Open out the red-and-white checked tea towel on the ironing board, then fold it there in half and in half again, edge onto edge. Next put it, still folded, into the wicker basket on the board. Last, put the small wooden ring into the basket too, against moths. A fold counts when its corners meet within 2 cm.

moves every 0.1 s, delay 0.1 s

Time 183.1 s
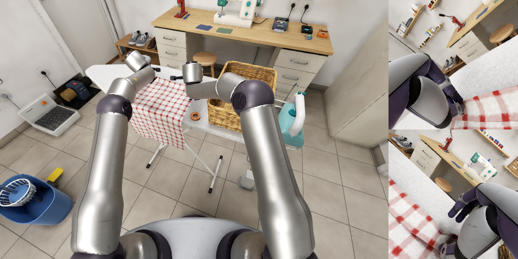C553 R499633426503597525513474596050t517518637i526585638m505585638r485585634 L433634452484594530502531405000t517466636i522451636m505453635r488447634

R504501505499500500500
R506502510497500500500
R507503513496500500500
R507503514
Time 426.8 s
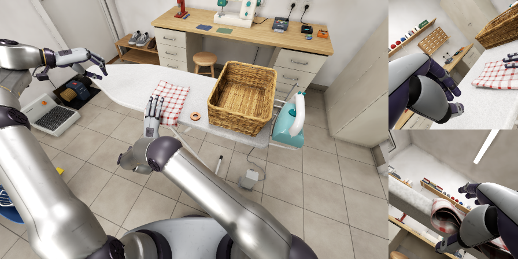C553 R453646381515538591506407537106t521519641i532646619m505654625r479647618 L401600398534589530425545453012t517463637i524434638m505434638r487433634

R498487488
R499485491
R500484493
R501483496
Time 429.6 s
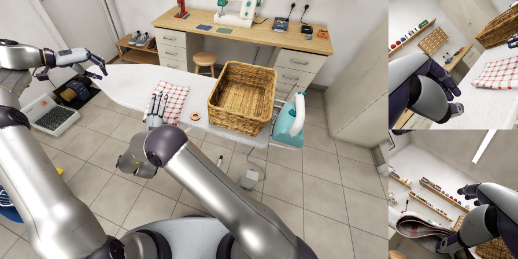C553 R460635373515540590506408540106t521519641i531641623m505643632r480638625 L401600398534589530425545453012t517463637i524434638m505434638r487433634

Ri498484509m500482507r502483507
Rt500499500i498484507m500482506r502483506
Ri498483506m500482504r502483505
Rt500501500i498483505m500481503r502482504
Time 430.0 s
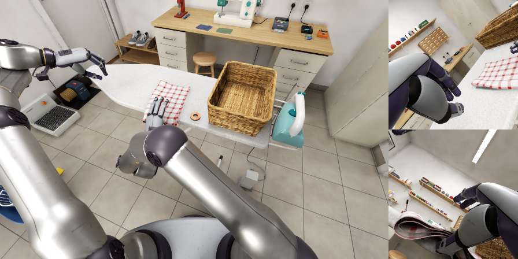C553 R460635373515540590506408540084t521520641i529619635m505620641r482616634 L401600398534589530425545453012t517463637i524434638m505434638r487433634

Rt500506500i498483504m500483502r501486502
Rt501511498i499485502m500487500r501491500
Rt501512498m500491499r501494499
Rt501510498i499494500m500494499r500495499
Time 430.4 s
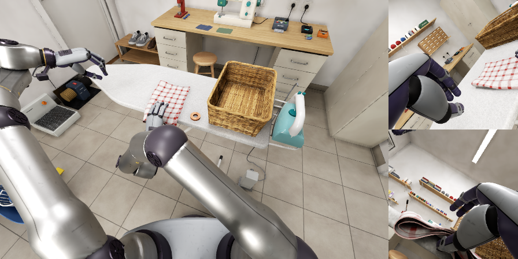C553 R460635373515540590506408540055t522528640i527598640m505600643r484599637 L401600398534589530425545453012t517463637i524434638m505434638r487433634

Rt501507498i499494499m500494498r500494499
Ri499494499m500495498r500494498
Ri500495499m500495498r500495498
Ri500496499m500495497r500496498
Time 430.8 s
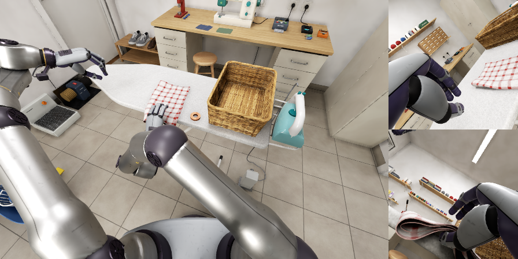C553 R460635373515540590506408540038t523537638i526591639m505592640r485592635 L401600398534589530425545453012t517463637i524434638m505434638r487433634

hold
hold
Rt500504500i499494500m500495500r501494500
Ri499493502m500492502r501491502
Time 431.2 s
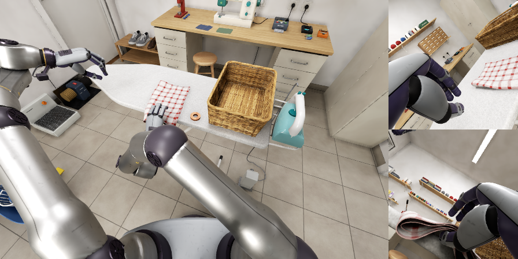C553 R460635373515540590506408540032t523538637i526586638m505587638r485587634 L401600398534589530425545453012t517463637i524434638m506434638r487433634

Ri499493502r501491502
Ri499493501m500492502r501490501
Ri499491500m500490500r501488499
Ri499490500m500489500r501488498
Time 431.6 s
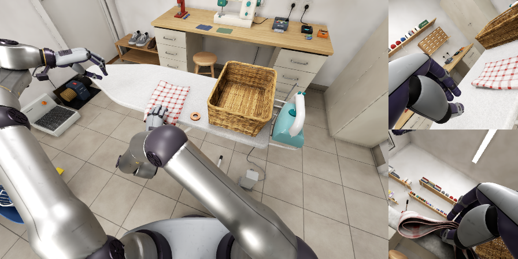C553 R460635373515540590506408540019t523540637i525576640m505576640r486573635 L401600398534589530425545453012t517463637i524434638m506434638r487433634

Ri499490499m500488498
Ri499490498m500491498
hold
hold
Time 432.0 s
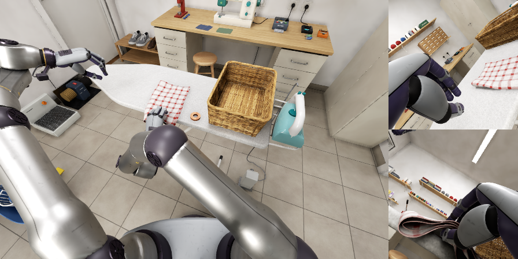C553 R460635373515540590506408540006t523541637i524563638m506564638r487566634 L401600398534589530425545453012t517463637i524434638m506434638r487433634

Rt494502500i500498500m500497500r500498500
Rt494506499i500495500m500495500r500496500
Rm500495500r500496500
Rt498507500i499494500m500494500r500496500
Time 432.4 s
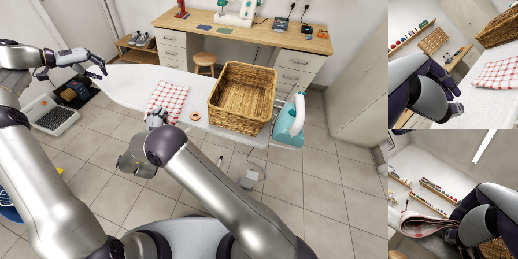C553 R460635373515540590506408540002t518542638i523561639m505560638r487562634 L401600398534589530425545453012t517463637i524434638m506434638r487433634

Rt498502499i499493499m500494499r500496500
Ri500495499m500493499r500496500
Rt500520493i499487495m500494496r501493500
Rt502537485i498480491m500491494
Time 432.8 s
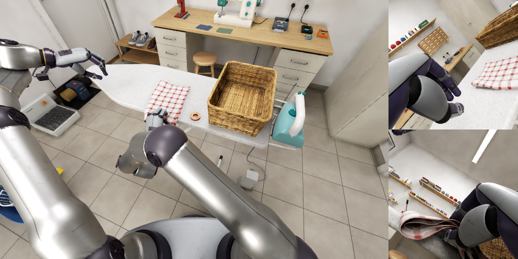C553 R460635373515540590506408540001t518539638i523559639m505556639r488557634 L401600398534589530425545453012t517463637i524434638m506434638r487433634

Rt504549475i498473486m500487491
Ri498472486m500486492
hold
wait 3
R502489505497500500500
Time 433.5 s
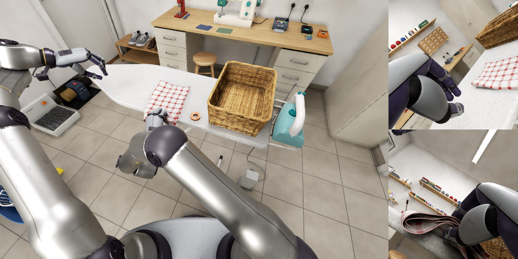C553 R460635373515540590506408540000t519542638i523560639m505558639r488555634 L401600398534589530425545453012t517463637i524434638m505434638r487433634

R503478511495501501500
R505470514495501501500
R505468516494500501500
R507465519494500501500
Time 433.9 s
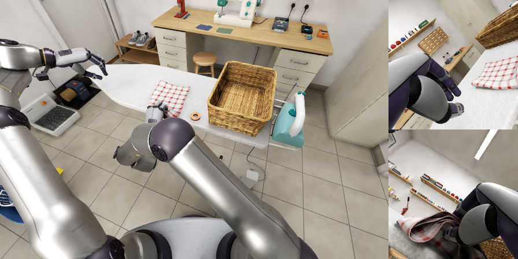C553 R462626377516546587507411545000t519542638i523560639m505558639r488555634 L401600398534589530425545453012t517463637i524434638m505434638r487433634

R507462521494500501500
R507462522494500501500
R508461524494500501500
R508461524495499501500
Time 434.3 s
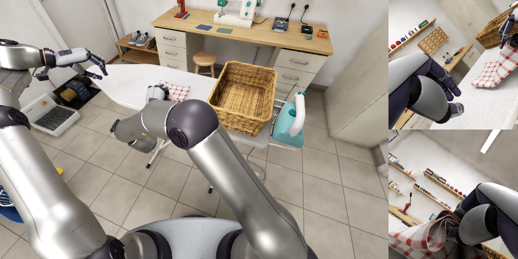C553 R464610387515554583509416553000t519542638i523560639m505558639r488555634 L401600398534589530425545453012t517463637i524434638m505434638r487433634

R508461524496498501500
R509462526496499501500
R510463526496500501500
R510465527496500501500
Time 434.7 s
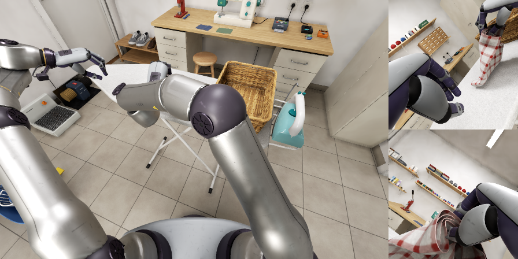C553 R468593398513560579509420559000t519542638i523560639m505558639r488555634 L401600398534589530425545453012t517463637i524434638m506434638r487433634

R510465528497499501500
R511466529498498501500
R511467529498498501500
R512473531499498500500
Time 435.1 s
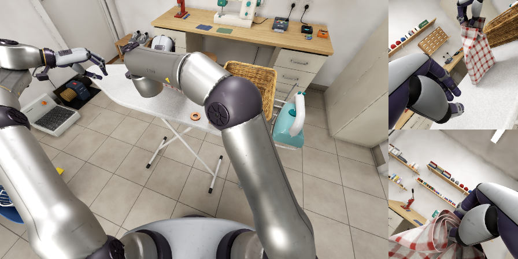C553 R473579410512564576510423563000t519542638i523560639m505558639r488555634 L401600398534589530425545453012t517463637i524434638m506434638r487433634

R512480532501498500500
R513489534502498500500
R512495533503498500500
R512498530504499500500
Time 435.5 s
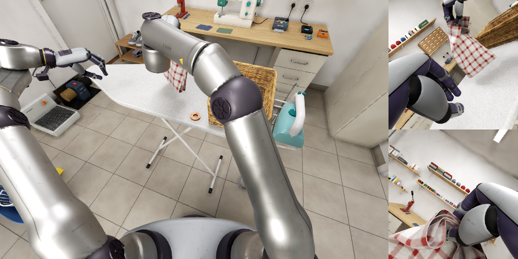C553 R478571424510563577508423563000t519542638i523560639m505558639r488555634 L401600398534589530425545452012t517463637i524434638m505434638r487433634

R509498525504499500500
R505499515
hold
hold
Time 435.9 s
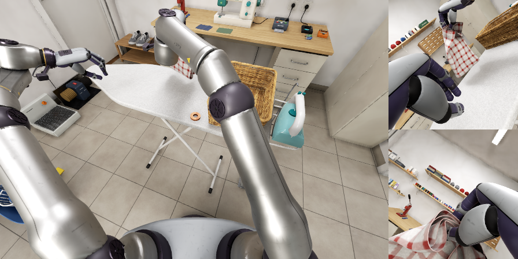C553 R481570432509560579507420560000t519542638i523560639m506558639r488555634 L401600398534589530425545453012t517463637i524434638m505434638r487433634

hold
hold
hold
hold
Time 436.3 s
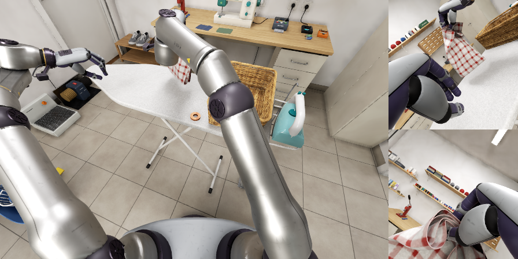C553 R481570432509560579507420560000t519542638i523560639m505558639r488555634 L401600398534589530425545453012t517463637i524434638m505434638r487433634

hold
hold
hold
hold
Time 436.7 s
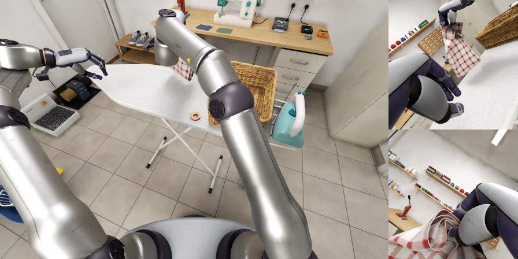C553 R481570432509560579507420560000t519542638i523560639m505558639r488555634 L401600398534589530425545453012t517463637i524434638m505434638r487433634

hold
hold
hold
hold
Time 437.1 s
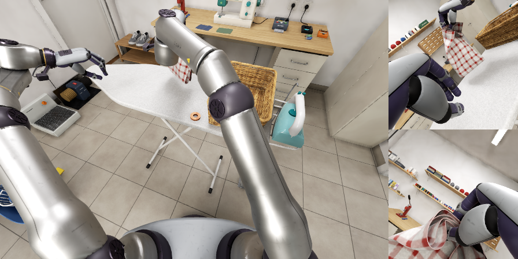C553 R481570432509560579507420560000t519542638i523560639m505558639r488555634 L401600398534589530425545453012t517463637i524434638m505434638r487433634

hold
hold
hold
hold
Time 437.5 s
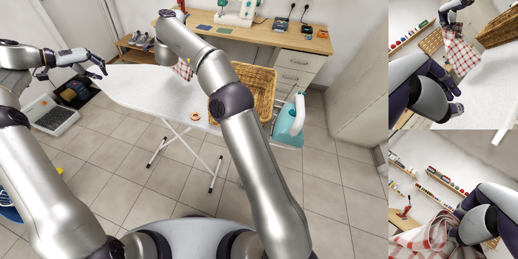C553 R481570432509560579507420560000t519542638i523560639m506558639r488555634 L401600398534589530425545453012t517463637i524434638m506434638r487433634

hold
hold
hold
hold
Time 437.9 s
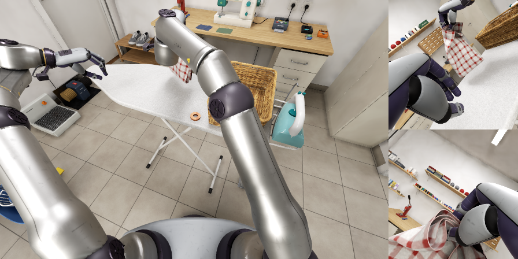C553 R481570432509560579507420560000t519542638i523560639m506558639r488555634 L401600398534589530425545453012t517463637i524434638m505434638r487433634

hold
hold
hold
hold
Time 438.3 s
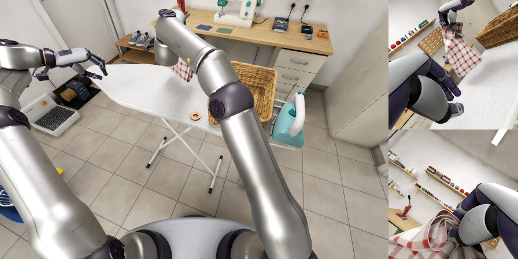C553 R481570432509560579507420560000t519542638i523560639m506558639r488555634 L401600398534589530425545453012t517463637i524434638m505434638r487433634

R500502499
R499510495
R498519491500501500500
R497524487
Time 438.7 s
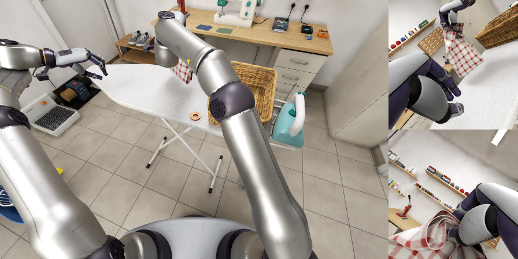C553 R481573431509560579507420560000t519542638i523560639m506558639r488555634 L401600398534589530425545453012t517463637i524434638m506434638r487433634

R496526485501500500500
R496525482
R496524479501501499500
R495521476501501499500
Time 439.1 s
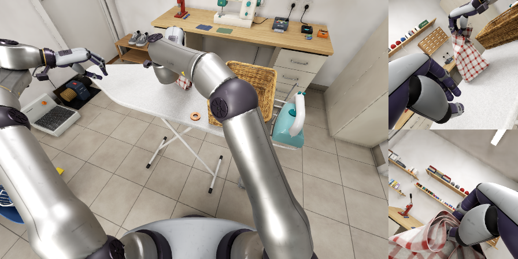C553 R479584424509559580507419558000t519542638i523560639m505558639r488555634 L401600398534589530425545453012t517463637i524434638m506434638r487433634

R494521476501501500500
R495520476501501500500
R494520476501501500500
R495520476502501500500
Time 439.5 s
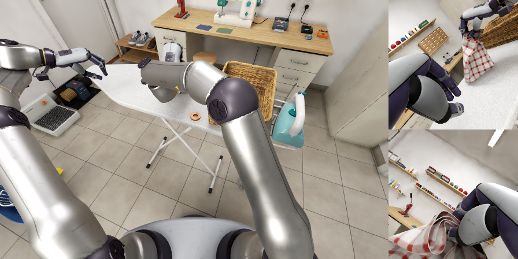C553 R477593414510557582507418556000t519542638i523560639m506558639r488555634 L401600398534589530425545453012t517463637i524434638m505434638r487433634

R495521477502501499500
R495522477501501499500
R494522477501501500500
R495523478501501500500
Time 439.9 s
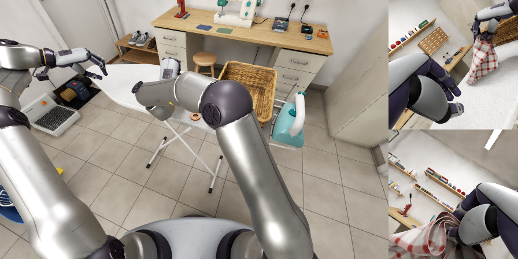C553 R475602403511554583508416554000t519542638i523560639m506558639r488555634 L401600398534589530425545453012t517463637i524434638m505434638r487433634

R495524479501501499500
R495523480502501499500
R496523480502501500500
R496524479501501500500
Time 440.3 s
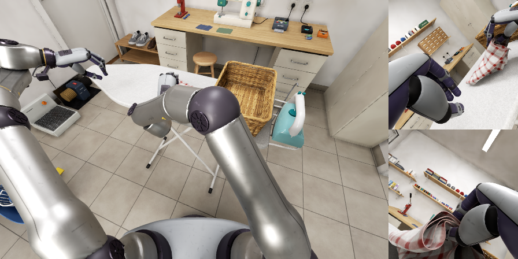C553 R473612394512552585508414551000t519542638i523560639m506558639r488555634 L401600398534589530425545453012t517463637i524434638m505434638r487433634

R495524479501501499500
R496525480502502499500
R496525481502501500500
R496525481502501500500
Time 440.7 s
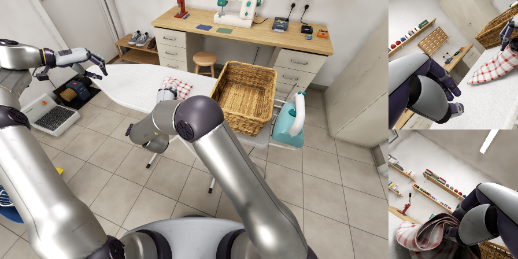C553 R471622385514549586508413549000t519542638i523560639m506558639r488555634 L401600398534589530425545453012t517463637i524434638m506434638r487433634

R496524481502501500500
R496523482503500499500
R497519485
R498511491
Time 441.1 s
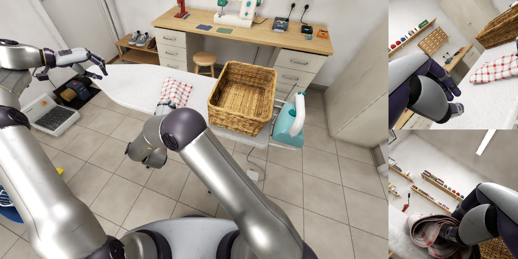C553 R470632377515546588507411545000t519542638i523560639m505558639r488555634 L401600398534589530425545453012t517463637i524434638m506434638r487433634

R499504497
hold
R500500500501500500500
hold
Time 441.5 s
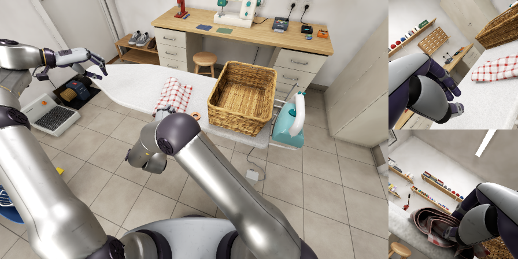C553 R469634376515546588507411545000t519542638i523560639m505558639r488555634 L401600398534589530425545453012t517463637i524434638m506434638r487433634

hold
hold
R497498494500501500500
R494496487501501500500
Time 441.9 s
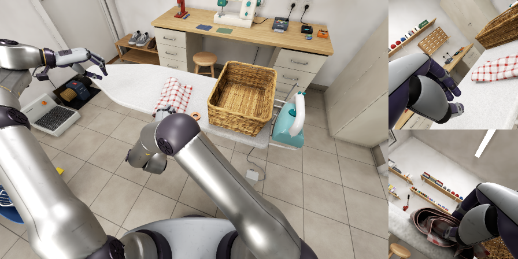C553 R469634376515545588507411544000t519542638i523560639m506558639r488555634 L401600398534589530425545453012t517463637i524434638m505434638r487433634

R492495484502501499500
R492496485502502499500
R491498484502502500500
R491499484
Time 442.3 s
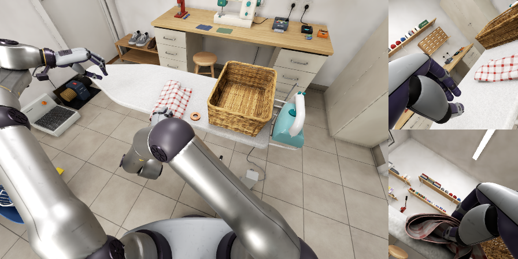C553 R466632369517543589508410542000t519542638i523560639m505558639r488555634 L401600398534589530425545453012t517463637i524434638m506434638r487433634

R490500484501501500500
R490500485501502499500
R491500486501502499500
R492500487
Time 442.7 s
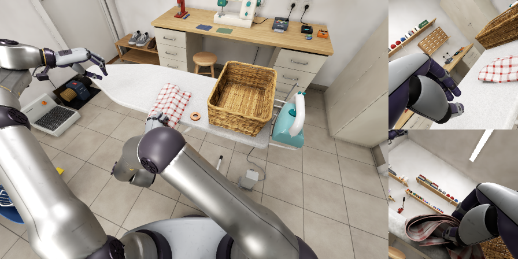C553 R462632362519541589508409540000t519543638i523560639m506558639r488555634 L401600398534589530425545453012t517463637i524434638m506434638r487433634

R494500492500501501500
hold
R500500500500500500500
hold
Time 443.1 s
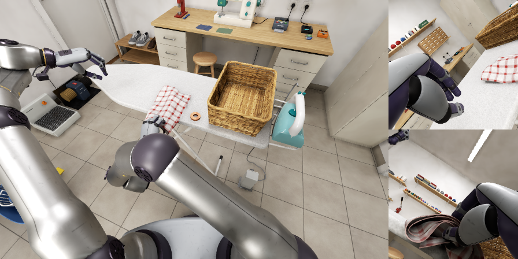C553 R460632359520541589509409540000t519543638i523560639m505558639r488555634 L401600398534589530425545453012t517463637i524434638m506434638r487433634

hold
hold
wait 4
R501489504496500500500
R502477508493500501500
